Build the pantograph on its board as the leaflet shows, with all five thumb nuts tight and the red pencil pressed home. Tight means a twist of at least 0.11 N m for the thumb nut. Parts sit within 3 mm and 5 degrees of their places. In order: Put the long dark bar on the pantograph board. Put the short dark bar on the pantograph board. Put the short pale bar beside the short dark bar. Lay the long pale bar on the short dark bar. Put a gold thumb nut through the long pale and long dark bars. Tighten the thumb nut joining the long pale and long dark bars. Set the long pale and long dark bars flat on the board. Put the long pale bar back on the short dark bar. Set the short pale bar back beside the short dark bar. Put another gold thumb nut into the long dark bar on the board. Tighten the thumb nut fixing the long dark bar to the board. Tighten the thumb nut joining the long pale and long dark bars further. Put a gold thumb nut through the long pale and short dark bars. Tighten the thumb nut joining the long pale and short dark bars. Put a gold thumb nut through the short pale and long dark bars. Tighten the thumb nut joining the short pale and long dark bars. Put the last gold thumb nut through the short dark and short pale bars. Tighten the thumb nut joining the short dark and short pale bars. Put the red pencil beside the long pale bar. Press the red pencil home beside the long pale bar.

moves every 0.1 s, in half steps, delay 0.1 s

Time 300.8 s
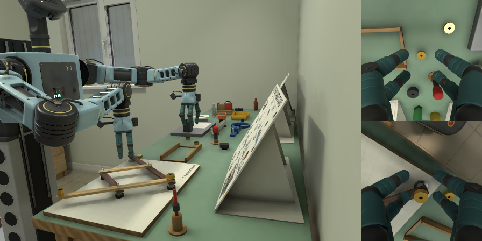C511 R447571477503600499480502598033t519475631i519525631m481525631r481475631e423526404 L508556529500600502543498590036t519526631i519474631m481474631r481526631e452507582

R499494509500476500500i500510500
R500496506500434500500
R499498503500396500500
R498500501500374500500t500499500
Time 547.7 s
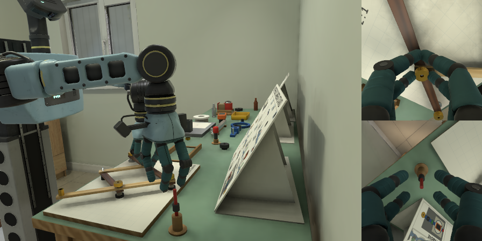C511 R490552373503600500447502585035t519474631i519526631m481526631r481473631e414500382 L472568444498600498403498476000t519504630i519494631m481484630r481516630e453507518

hold
L496498501500506500500
hold
hold
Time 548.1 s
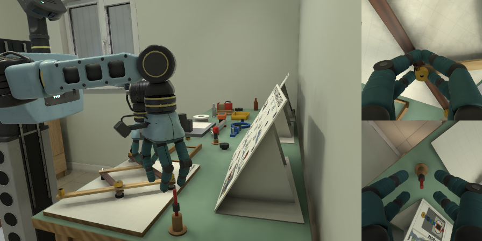C511 R490552373503600500447502585035t519474631i519526631m481526631r481473631e414500382 L472568444498600499400498494000t519504630i519494631m481484630r481516630e453507518

hold
L496498501500516500500
L494498500500528500500
L494498500500528500500
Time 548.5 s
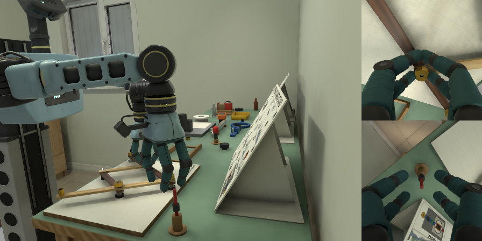C511 R490552373503600500447502585035t519474631i519526631m481526631r481473631e414500382 L471568444498600499400498498000t519504630i519494631m481484630r481516630e453507518

hold
hold
hold
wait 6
L494498502500516500500
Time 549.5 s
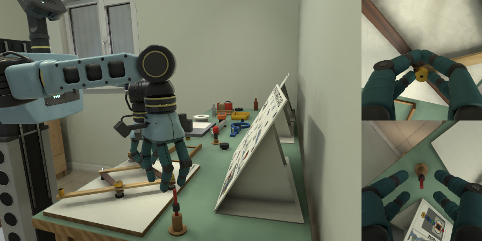C511 R490552373503600500447502585035t519474631i519526631m481526631r481473631e414500382 L471568443497600499400498508000t519504630i519494631m481484630r481516630e453507518

L492500502500530500500
L492500502500528500500
hold
L496498501500506500500
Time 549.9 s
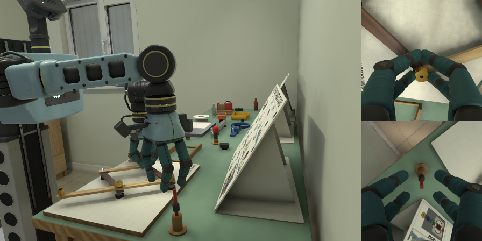C511 R491552373503600500447502585035t519474631i519526631m481526631r481473631e414500382 L471568443497600499402498520000t519504630i519494631m481484630r481516630e453507518

hold
hold
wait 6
L495498504498514501500
L493498504498526501500
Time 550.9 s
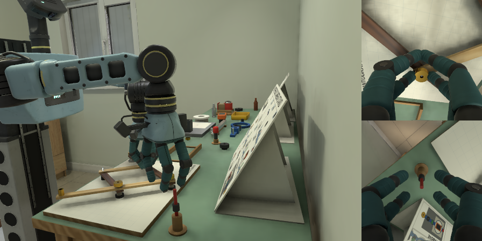C511 R491552373503600500447502585035t519474631i519526631m481526631r481473631e414500382 L471568443497600499402497522000t519504630i519494631m481484630r481516630e453507518

L493498504500524500500
L495498504500514500500
hold
hold
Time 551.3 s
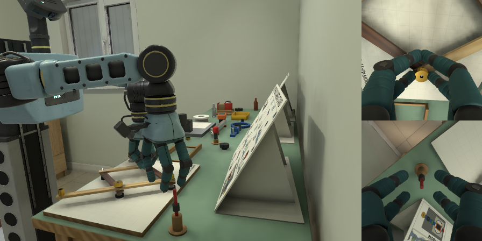C511 R491552373503600500447502585035t519474631i519526631m481526631r481473631e414500382 L470568443497600499406497533000t519504630i519494631m481484630r481516630e454507518

hold
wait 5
L495498504500514500500
L493498504500526500500
L495498504500526500500
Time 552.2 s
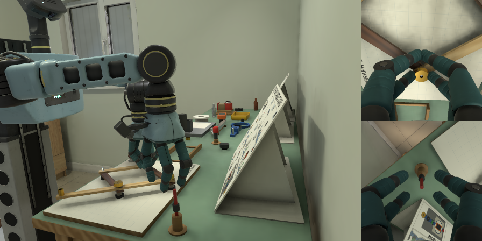C511 R491552373503600500447502585035t519474631i519526631m481526631r481473631e414500382 L470568443497600499407497536000t519504630i519494631m481484630r481516630e454507518

hold
L496498501
hold
hold
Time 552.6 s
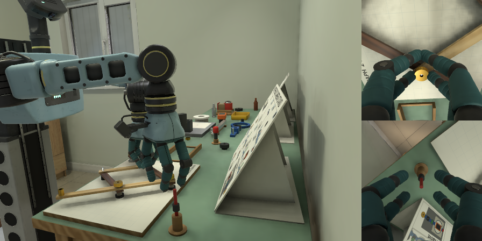C511 R491552373503600500447502585035t519474631i519526631m481526631r481473631e414500382 L470568444497600500411497545000t519504630i519494631m481484630r481516630e454507519

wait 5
Lt500487493i500521487m500521491r500480491
Lt500499497i500508494m500511495r500490496
Lt500514500i500490499m500497500r500503500
Lt500520501i500482501m500492501r500508501
Li500482502m500492501r500509501
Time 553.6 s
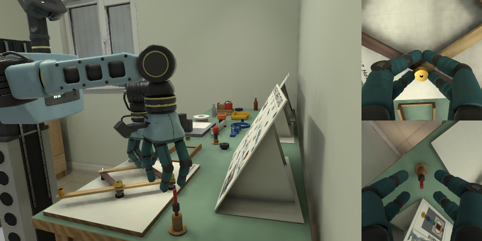C511 R490552373503600500447502585035t519474631i519526631m481526631r481473631e414500382 L470568443497600500411497545005t519512630i519491629m481481630r481518630e454507519

Lm500493501
Lm500497500r500503500
hold
Lm500501500
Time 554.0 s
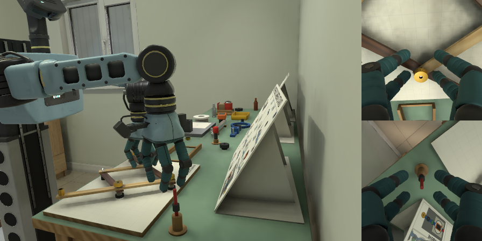C511 R490552373503600500447502585035t519474631i519526631m481526631r481473631e414500382 L469568443497600500411497545033t519525631i519476631m481475631r481525631e454507518

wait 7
Lt500498500i500503499m500503499r500498500
L498500501t500492498i500512497m500512497r500489498
Lt500495500i500505500m500505500r500496500
Lt500496501i500503501m500503501r500497501
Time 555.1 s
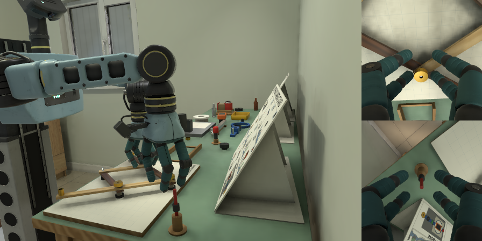C511 R490552373503600500447502585035t519474631i519526631m481526631r481473631e414500382 L470568443497600500411497545022t519520630i519481630m481481630r481520630e454507518

Lt500497501i500502501m500496501r500502501
Lt500496500i500504500
Lt500495500i500505500
Lt500495500i500504500m500499500
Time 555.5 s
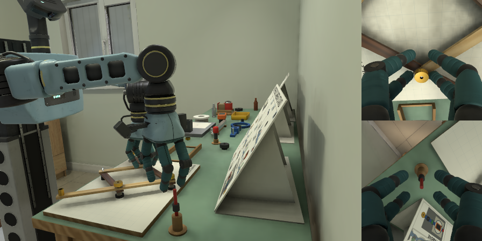C511 R490552373503600500447502585035t519474631i519526631m481526631r481473631e414500382 L470568443497600500411497545015t519516631i519485631m481479631r481520631e454507518

Lt500495500i500504500
Lt500495500i500504500
Lt500495500i500504500
Lt500495500i500504500
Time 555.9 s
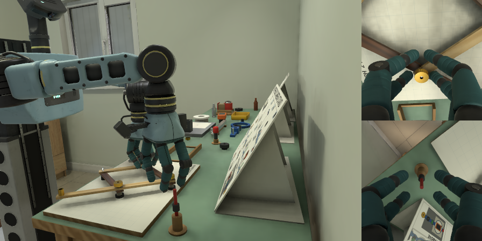C511 R490552373503600500447502585035t519474631i519526631m481526631r481473631e414500382 L470568443497600500411497545004t519509631i519489631m481478631r481520631e454507518

Lt500495500i500504500
Lt500497500i500504500
Lt500496498i500506498m500506499r500494499
Lt500488493i500518490m500520493r500481493
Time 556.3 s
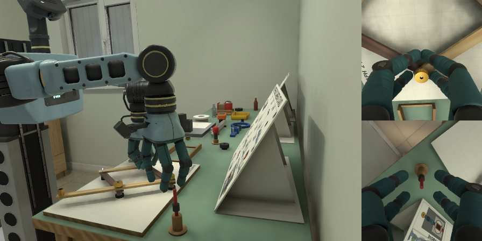C511 R490552373503600500447502585035t519474631i519526631m481526631r481473631e414500382 L469568443497600500411497545000t519506632i519492631m481478631r481520631e454507518

Lt500480488i500529481m500531485r500470485
Lt500478487i500532478m500531483r500469483
Lt500479487
L499498504
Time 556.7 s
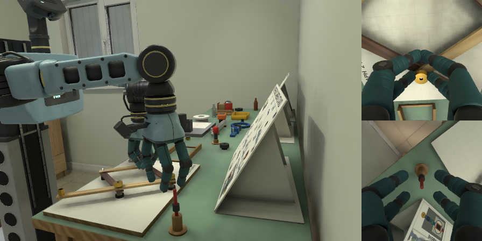C511 R490552373503600500447502585035t519474631i519526631m481526631r481473631e414500382 L469568443497600500411497545000t519503630i519494631m481484630r481515630e454507518

hold
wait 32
L496498506499516498500
L494498506499530498500
L494498506500530500500
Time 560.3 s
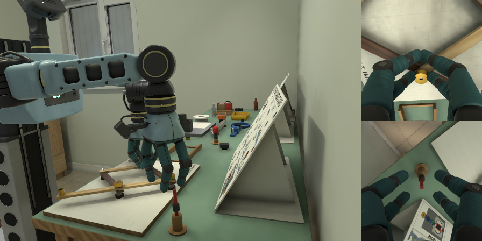C511 R490552373503600500447502585035t519474631i519526631m481526631r481473631e414500382 L469568443497600500413498548000t519503630i519494631m481484630r481515630e454507518

L497498505500518500500
hold
L499500504
hold
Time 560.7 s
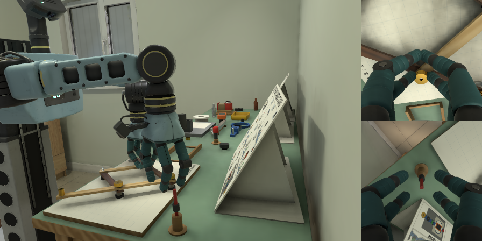C511 R490552373503600500447502585035t519474631i519526631m481526631r481473631e414500382 L469568443497600500418498557000t519503630i519494631m481484630r481515630e454507519

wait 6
L498500507500514500500
L499500509500526500500
L499500509500526500500
hold
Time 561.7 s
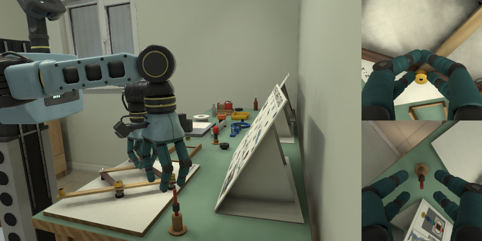C511 R490552373503600500447502585035t519474631i519526631m481526631r481473631e414500382 L469568443497600500423498564000t519503630i519494631m481484630r481515630e454507519

hold
hold
hold
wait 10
L497498505500512500500
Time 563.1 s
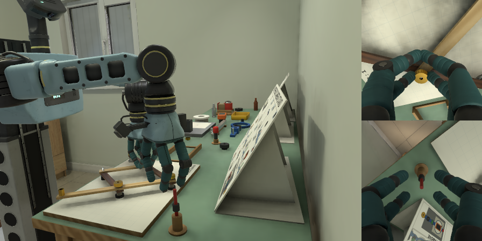C511 R490552373503600500447502585035t519474631i519526631m481526631r481473631e414500382 L469568444497600500426498567000t519503630i519494631m481484630r481515630e454507519

L498498507500522500500
L498498507500522500500
hold
hold
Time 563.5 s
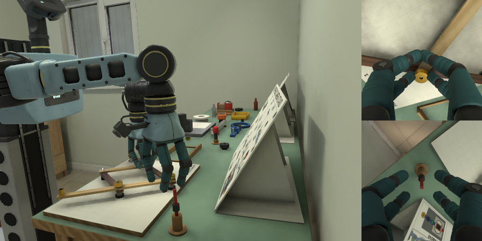C511 R490552373503600500447502585035t519474631i519526631m481526631r481473631e414500382 L468568444497600501432498574000t519503630i519494631m481484630r481515630e454506520

hold
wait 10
L497500505500514500500
L496500506500526500500
L497500505500526500500
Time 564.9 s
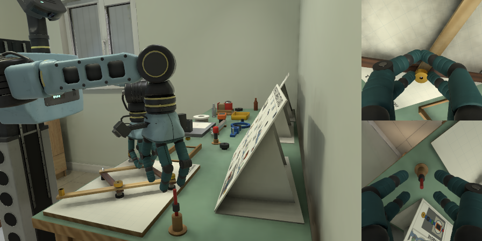C511 R490552373503600500447502585035t519474631i519526631m481526631r481473631e414500382 L468568444497600501435497576000t519503630i519494631m481484630r481515630e454506520

hold
L502500506
hold
hold
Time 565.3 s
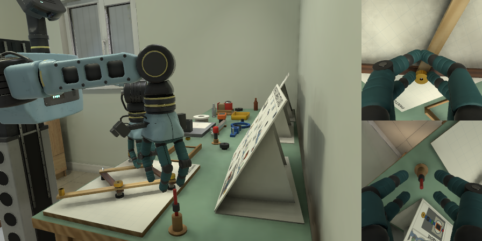C511 R490552373503600500447502585035t519474631i519526631m481526631r481473631e414500382 L468568444497600501443497582000t519503630i519494631m481484630r481515630e454506520

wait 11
Lt500487491i500524484m500524488r500476488
Lt500504499i500503496m500508497r500493497
Lt500520501i500484500m500493501r500508501
Lt500521501i500480501m500490501r500511501
Lt500517501m500489501r500511501
Lt500511501m500493501r500507501
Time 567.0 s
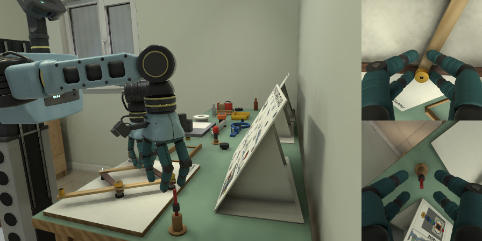C511 R491552373503600500447502585035t519474631i519526631m481526631r481473631e414500382 L468568444497600501443497582019t519518630i519483630m481479630r481521630e455506520

Lt500507501m500498501r500502501
hold
Lt500499500m500501500r500499500
Lt500497500
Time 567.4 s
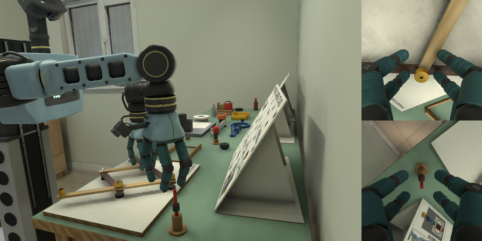C511 R490552373503600500447502585035t519474631i519526631m481526631r481473631e414500382 L468568444497600501443497582038t519528631i519474631m481474631r481526631e455506520

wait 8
L500498500498484501500t500499500i500501500m500502500r500498500
L502496499498468501500t500493498i500510498m500511497r500489497
L503496497500454500500t500485495i500522493m500523492r500477492
L505496496500452500500t500477491i500531486m500532485r500468485
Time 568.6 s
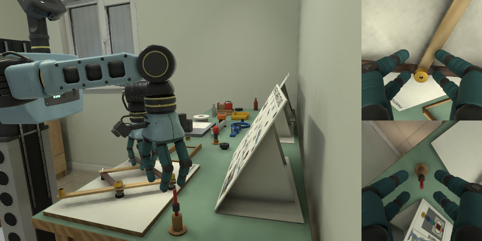C511 R490552373503600500447502585035t519474631i519526631m481526631r481473631e414500382 L468568444497600501439498580035t519526631i519475631m481475631r481525631e455506520

L503498495499464498500t500477492i500522490m500526488r500478490
Lt501478493i500507497m500523490r500487494
Lt501494500i500476510m500496501r500516504
Lt502493500m500495502r500519505
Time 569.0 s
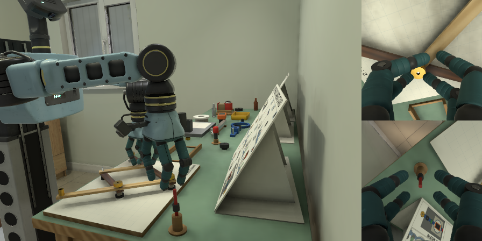C511 R490552374503600500447502585035t519474631i519526631m481526631r481473631e414500382 L469568446497600501423497563009t517528631i519503620m481481630r481509627e454506520

L499498490t502491500m500494502r500520505
Lt502489499m500497501r500506502
Lt502486498m500499500r500499500
L496498493t503485497m500501500r500496499
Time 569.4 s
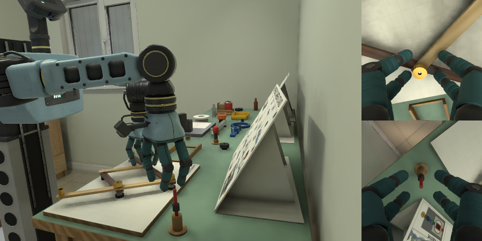C511 R491552373503600500447502585035t519474631i519526631m481526631r481473631e414500382 L469568445497600501422497563036t517531633i519479630m481476631r481527632e454506520

L498494492t503486497i500497501m500500499r500498500
L498492492r500499500
L497490490t503485496i500498500m500499500
L497490490t503484495
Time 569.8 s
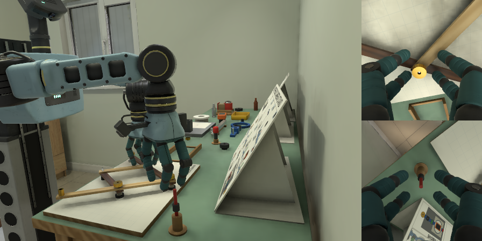C511 R491552374503600500447502585035t519474631i519526631m481526631r481473631e414500382 L469568445497600501422497563038t517530633i519476631m481476631r481524632e454506520

Lt503483495
L498494494t502491497
Lt499505502
Lt499509503
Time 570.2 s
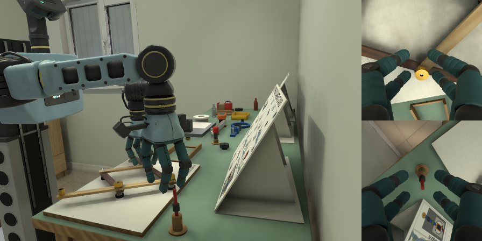C511 R490552372503600500447501585035t519474631i519526631m481526631r481473631e414500382 L469567443498600501422498562024t520516629i519475631m481475631r481524632e454506519

Lt499507502
hold
hold
L498498501500488500500
